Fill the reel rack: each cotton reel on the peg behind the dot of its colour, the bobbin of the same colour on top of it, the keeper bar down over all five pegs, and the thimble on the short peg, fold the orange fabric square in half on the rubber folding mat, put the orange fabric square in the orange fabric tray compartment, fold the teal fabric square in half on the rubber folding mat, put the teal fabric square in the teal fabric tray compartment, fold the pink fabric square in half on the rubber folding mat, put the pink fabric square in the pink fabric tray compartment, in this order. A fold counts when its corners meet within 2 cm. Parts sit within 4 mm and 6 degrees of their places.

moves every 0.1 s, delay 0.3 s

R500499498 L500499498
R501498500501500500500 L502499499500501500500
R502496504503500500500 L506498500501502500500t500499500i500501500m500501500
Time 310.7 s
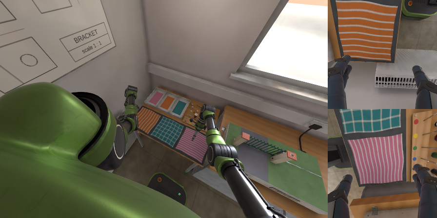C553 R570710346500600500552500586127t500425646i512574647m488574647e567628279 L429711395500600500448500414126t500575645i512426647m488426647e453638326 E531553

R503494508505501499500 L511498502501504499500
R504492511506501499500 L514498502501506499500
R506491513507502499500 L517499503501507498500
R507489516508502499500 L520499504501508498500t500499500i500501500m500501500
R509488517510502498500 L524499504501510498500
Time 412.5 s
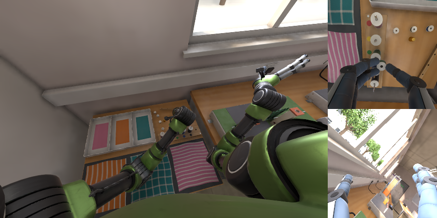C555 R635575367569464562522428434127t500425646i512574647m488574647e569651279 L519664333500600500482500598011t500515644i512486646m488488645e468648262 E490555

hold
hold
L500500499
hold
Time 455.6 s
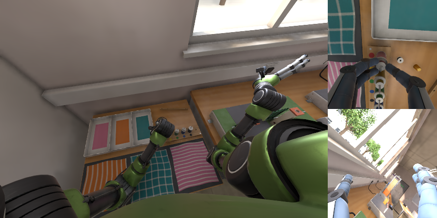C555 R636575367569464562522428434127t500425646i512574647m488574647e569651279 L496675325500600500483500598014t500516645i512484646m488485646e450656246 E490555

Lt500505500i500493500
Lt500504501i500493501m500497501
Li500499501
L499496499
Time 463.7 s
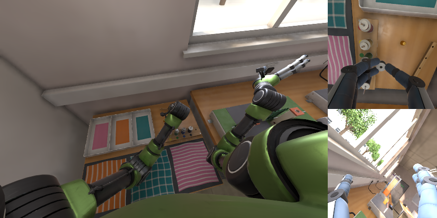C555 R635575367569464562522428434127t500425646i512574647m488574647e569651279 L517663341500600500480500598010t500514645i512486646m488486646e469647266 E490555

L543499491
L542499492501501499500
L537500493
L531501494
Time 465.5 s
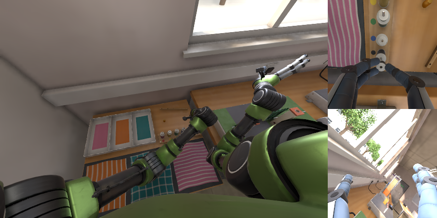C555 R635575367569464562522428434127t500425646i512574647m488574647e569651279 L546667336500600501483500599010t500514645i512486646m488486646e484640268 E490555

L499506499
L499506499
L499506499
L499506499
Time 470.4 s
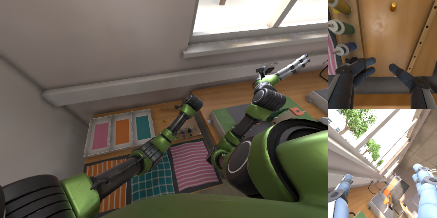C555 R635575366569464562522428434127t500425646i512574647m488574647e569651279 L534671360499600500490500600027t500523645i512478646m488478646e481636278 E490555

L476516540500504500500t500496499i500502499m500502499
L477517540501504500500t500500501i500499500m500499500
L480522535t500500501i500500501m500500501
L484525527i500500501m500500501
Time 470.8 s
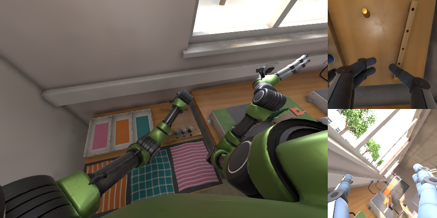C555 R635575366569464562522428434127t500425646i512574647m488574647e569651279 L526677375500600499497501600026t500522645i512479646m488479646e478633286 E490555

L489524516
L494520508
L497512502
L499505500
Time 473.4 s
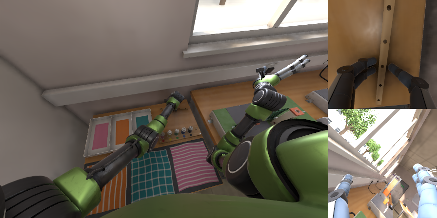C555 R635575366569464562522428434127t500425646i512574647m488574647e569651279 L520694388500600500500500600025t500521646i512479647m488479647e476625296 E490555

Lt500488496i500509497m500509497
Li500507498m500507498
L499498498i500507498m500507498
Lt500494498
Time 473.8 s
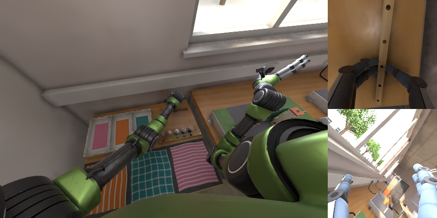C555 R637575367569464563523428435127t500425646i512574647m488574647e572651278 L521693387500600500499500600012t500513643i512484645m488484645e479624294 E490555

Lt500493498
L499500499i500507498m500507498
Lt500492497
hold
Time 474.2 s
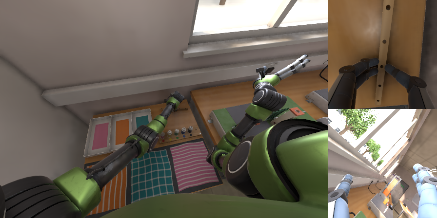C555 R635575366569464562522428434127t500425646i512574647m488574647e569651279 L519693388500600500500500600012t500514643i512485645m488485645e476625296 E490555

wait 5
L499498499
L499496499
L499493499
L499490498
L499488498
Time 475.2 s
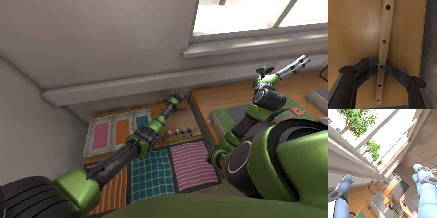C555 R635575366569464562522428434127t500425646i512574647m488574647e569651279 L519694388500600500500500600011t500513644i512485645m488485645e476625296 E490555

L500486498
L500486497
L500488496
L499492497
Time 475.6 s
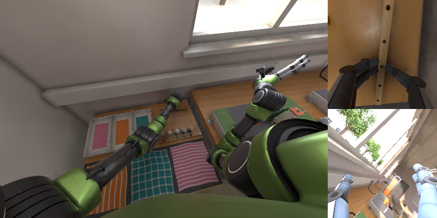C555 R637575367569464563523428435127t500425646i512574647m488574647e572651278 L521690387500600500499500600011t500513644i512485645m488485645e479625294 E490555

hold
hold
hold
hold
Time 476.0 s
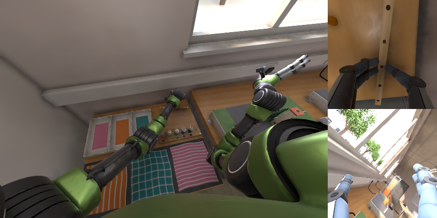C555 R635575366569464562522428434127t500425646i512574647m488574647e569651278 L520687387500600500500500600011t500513644i512485645m488485645e476627294 E490555

L499496494
L499493489
L500489483
L500486479
L501483473499498500500
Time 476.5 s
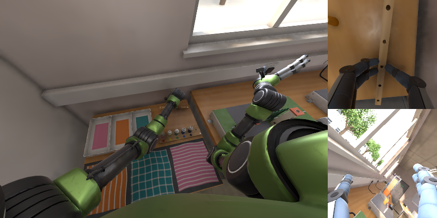C555 R637575367569464563523428435127t500425646i512574647m488574647e572651278 L521686386500600500499500600011t500513644i512485645m488485645e478626293 E490555

L500480468499497500500
L500478466500496500500
L500478465500495500500
L500478465500494500500
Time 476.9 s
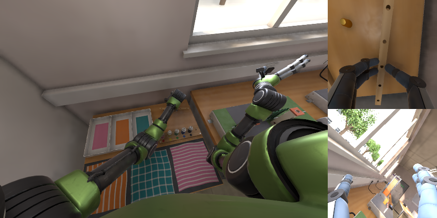C555 R635575366569464562522428434127t500425646i512574647m488574647e569651278 L520681379500600500499500600011t500513644i512485645m488485645e474634287 E490555

L500478465499494500500
L500477465499494500500
L501477465499493500500
L500480464499493500500
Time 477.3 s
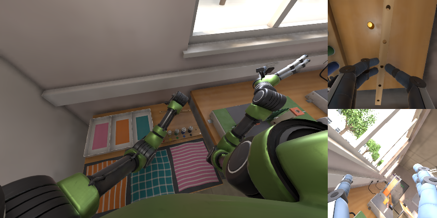C555 R635575366569464562522428434127t500425646i512574647m488574647e569651279 L520674368500600501494499600011t500513644i512485645m488485645e473638281 E490555

L500483463499494500500
L500487461499495501500
L500490460500495501500
L500494459500496501500
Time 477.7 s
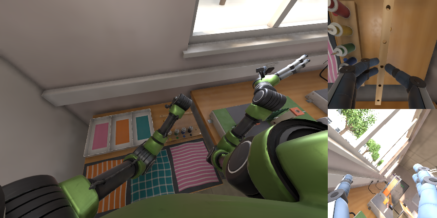C555 R635575366569464562522428434127t500425646i512574647m488574647e569651279 L520666354501600500485500599011t500513644i512485645m488485645e472643273 E490555

L500497460500497500500
L500500464499498500500
L500503469
L500506478
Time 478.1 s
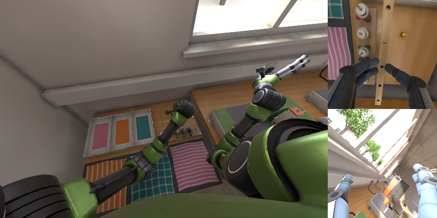C555 R635575366569464562522428434127t500425646i512574647m488574647e569651279 L520663340500600501479499598011t500513644i512485645m488485645e471647265 E490555

L500508487
L500507494
hold
hold
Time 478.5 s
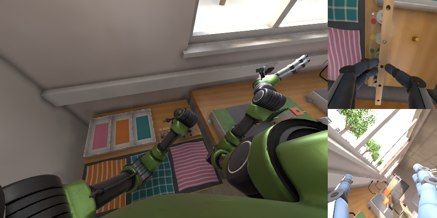C555 R635575367569464562522428434127t500425646i512574647m488574647e569651279 L521664331500600500478500598011t500513644i512485645m488485645e469649261 E490555

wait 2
L499500499
L499501498
L499503498
L499504498
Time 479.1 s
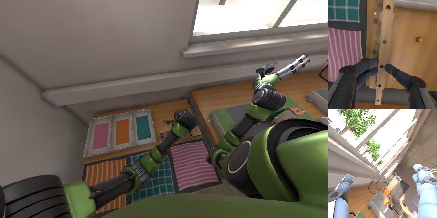C555 R635575367569464562522428434127t500425646i512574647m488574647e569651279 L521666330500600500478500598011t500513644i512485645m488485645e468649260 E490555

L499505499
L498505499
L498505499
L499505499
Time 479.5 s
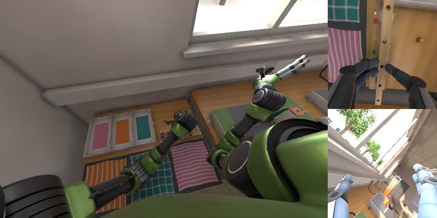C555 R635575367569464562522428434127t500425646i512574647m488574647e569651279 L521667330500600500478500598011t500513644i512485645m488485645e468649260 E490555

L499505499
L499505499
L499505499
L500505499
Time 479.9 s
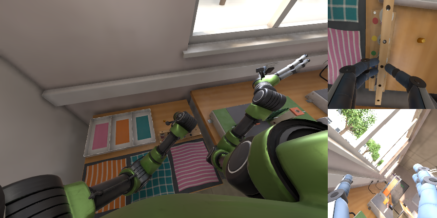C555 R635575367569464562522428434127t500425646i512574647m488574647e569651279 L521670330500600500478500598011t500513644i512485645m488485645e467650259 E490555

L500504499
L499504498
L499505498
L499505499
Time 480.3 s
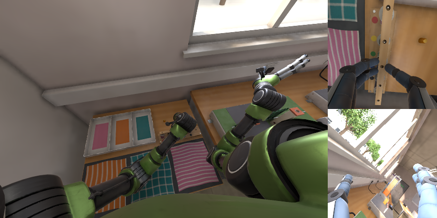C555 R635575367569464562522428434127t500425646i512574647m488574647e569651279 L521672330500600500478500598011t500513644i512485645m488485645e466650259 E490555

hold
L499502499i500506498m500506498
Lt500495499
Lt500494499m500506499
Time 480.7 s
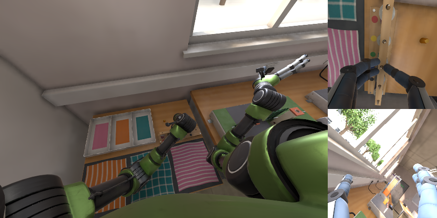C555 R635575367569464562522428434127t500425646i512574647m488574647e569651279 L521673330500600500478500598006t500510642i512487645m488487645e466650258 E490555

Lt500494498
Lt500495498i500504499m500504499
Lt500499499i500501500m500501499
Lt500502500i500499500m500499500
Lt500503500i500497500m500497500
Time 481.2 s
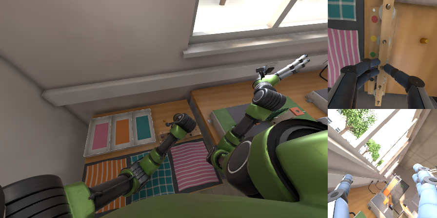C555 R635575367569464562522428434127t500425646i512574647m488574647e569651279 L521673330500600500478500598005t500510643i512488644m488488645e466650258 E490555

Lt500504500i500496500m500496500
Lt500505500i500495500m500495500
Lt500509502i500493501m500493501
Lt500509502i500493501m500493501
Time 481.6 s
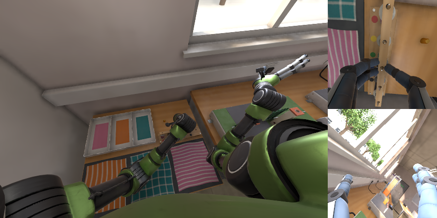C555 R635575367569464562522428434127t500425646i512574647m488574647e569651279 L521673330500600500478500598010t500513643i512486645m488486645e466650258 E490555

hold
Lt500504501i500496501m500496501
L499497499
L499486499
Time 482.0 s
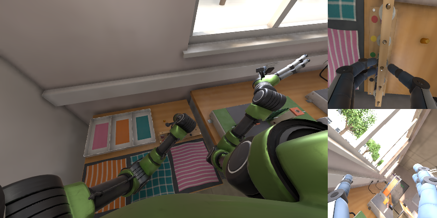C555 R635575367569464562522428434127t500425646i512574647m488574647e569651279 L521673330500600500478500598025t500521644i512479645m488479646e466650258 E490555

L499476499
L500478499
hold
hold
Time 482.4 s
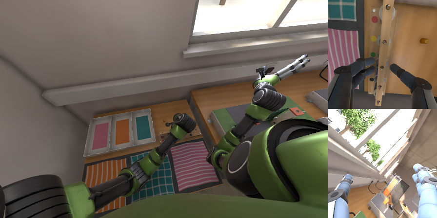C555 R635575367569464562522428434127t500425646i512574647m488574647e569651279 L521671330500600500478500598032t500525645i512476646m488476647e467650259 E490555

L499499499
hold
L498499500
L496499503
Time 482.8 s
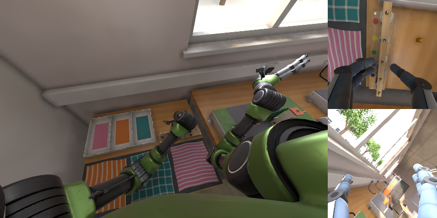C555 R635575367569464562522428434127t500425646i512574647m488574647e569651279 L521667330500600500478500598032t500525645i512476646m488476647e468649260 E490555

L492499509
L487499516
L481499523
L477499528
L474499532
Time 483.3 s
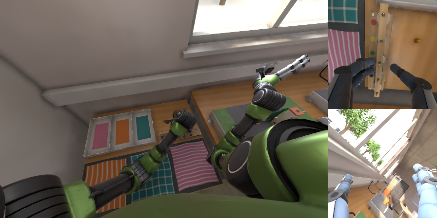C555 R635575367569464562522428434127t500425646i512574647m488574647e569651279 L519667332500600500478500598032t500525645i512476646m488476647e467649260 E490555

L473500533
L473501534
L474504533
L475509532
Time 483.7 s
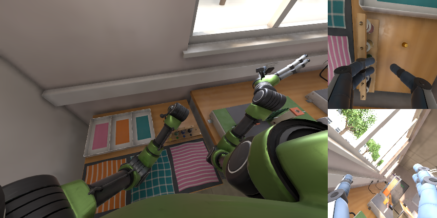C555 R635575367569464562522428434127t500425646i512574647m488574647e569651279 L510667344500600499478501598032t500525645i512476646m488476647e465648266 E490555

L479520527
L483529521
L489537513
L494540506
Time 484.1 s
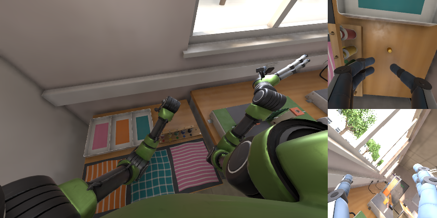C555 R635575367569464562522428434127t500425646i512574647m488574647e569651279 L502669354500600499478501598032t500525645i512476646m488476647e464647270 E490555

L497539502
L498536500
L499528499
L499521498
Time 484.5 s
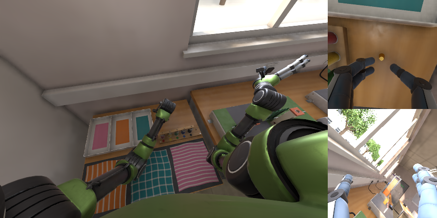C555 R635575366569464562522428434127t500425646i512574647m488574647e569651279 L499682359500600499478501598032t500525645i512476646m488476647e461647270 E490555

L500511498
hold
hold
L499500499
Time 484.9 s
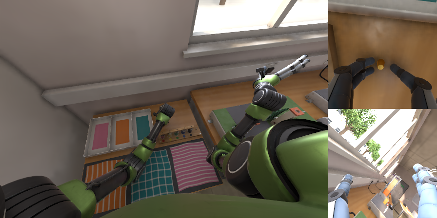C555 R635575366569464562522428434127t500425646i512574647m488574647e569651279 L499693359500600499478500598032t500525645i512476646m488476647e460649268 E490555

hold
Lt500496500i500504500m500504500
Lt500495500m500505500
L499500499t500495500i500505500m500505500
Lt500495500i500505500m500505500
Lt500495500i500504500m500505500
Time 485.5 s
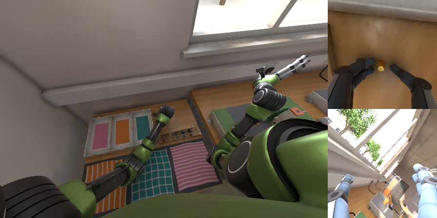C555 R635575366569464562522428434127t500425646i512574647m488574647e569651279 L499693359500600500478500598029t500523645i512477646m488477647e460649268 E490555

Lt500495500i500505500m500505500
Lt500495500i500505500m500505500
Lt500495500i500505500m500505500
Lt500495500i500505500m500505500
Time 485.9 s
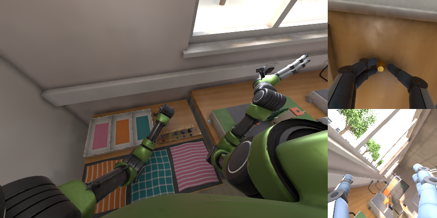C555 R635575366569464562522428434127t500425646i512574647m488574647e569651279 L499693359500600500478500598017t500517645i512483646m488483647e460649268 E490555

Lt500498499i500501499m500501499
L499500499t500495497i500503498m500503498
Lt500492496i500506497m500506497
hold
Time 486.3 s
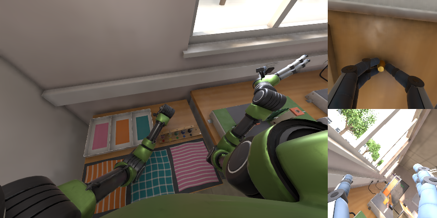C555 R635575366569464562522428434127t500425646i512574647m488574647e569651279 L499693359500600500478500598010t500514646i512486647m488487647e460649268 E490555

hold
hold
hold
hold
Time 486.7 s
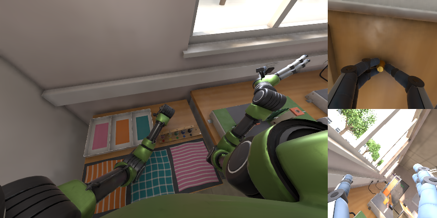C555 R635575366569464562522428434127t500425646i512574647m488574647e569651279 L499693359500600500478500598008t500512645i512486646m488487646e460649268 E490555

hold
L499494499
L499488499
L501481499
L504477499
L514475499
L524476500
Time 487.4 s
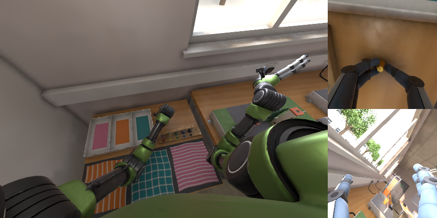C555 R635575366569464562522428434127t500425646i512574647m488574647e569651279 L499691359500600500478500598008t500512645i512486646m488487646e460649268 E490555

L535483500
L540492500
L543496500
L544498500
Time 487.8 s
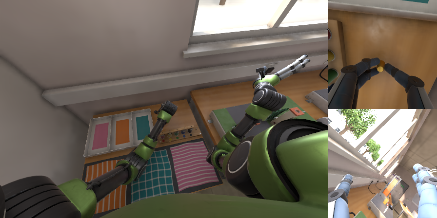C555 R636575366569464562522428434127t500425646i512574647m488574647e569651279 L503684359500600500478500598008t500512645i512486646m488487646e463647270 E490555

L545498499
L545498499
L545498499
L544498499
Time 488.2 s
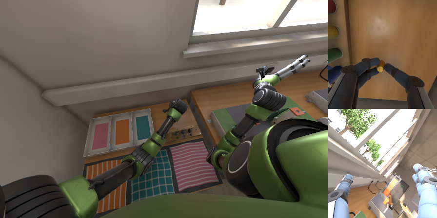C555 R635575366569464562522428434127t500425646i512574647m488574647e569651279 L520682360500600499478500598008t500512645i512486646m488487646e473641276 E490555

L545498499
L545498499
L545498497
L543498493
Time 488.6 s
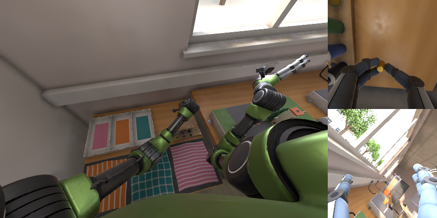C555 R635575366569464562522428434127t500425646i512574647m488574647e569651279 L534681360500600499478500598008t500512645i512486646m488487646e481636279 E490555

L538499483501501499500
L530500474
L520501464
L511500460
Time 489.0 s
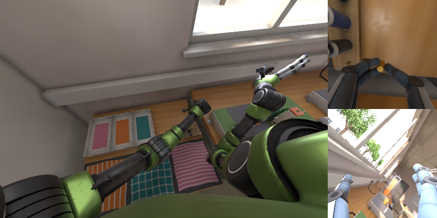C555 R635575366569464562522428434127t500425646i512574647m488574647e569651279 L552681359500600499478500598008t500512645i512486646m488487646e494624282 E490555

L504501463
L500502469
L496503477
L494502484
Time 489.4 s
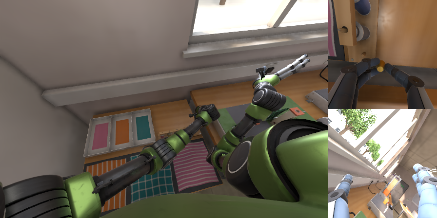C555 R635575366569464562522428434127t500425646i512574647m488574647e568651279 L559681347500600500479500598008t500512645i512486646m488487646e494629275 E490555

L495501491
L497500496
hold
hold
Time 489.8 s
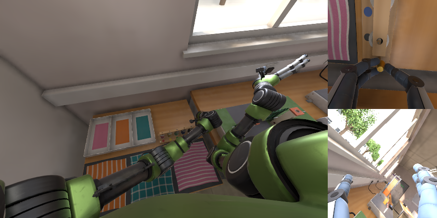C555 R635575367569464562522428434127t500425646i512574647m488574647e568651279 L559683340500600500479500598008t500512645i512486646m488487646e492632272 E490555

hold
L500500499
L500502498
L500503498
L499504498
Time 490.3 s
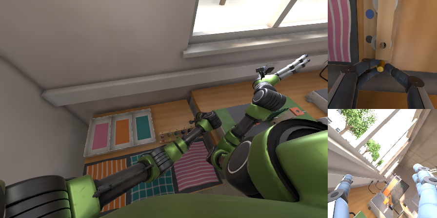C555 R635575367569464562522428434127t500425646i512574647m488574647e568651279 L558683339500600500479500598008t500512645i512486646m488487646e491633271 E490555

L499504499
L499504499
L500504499
L500504499
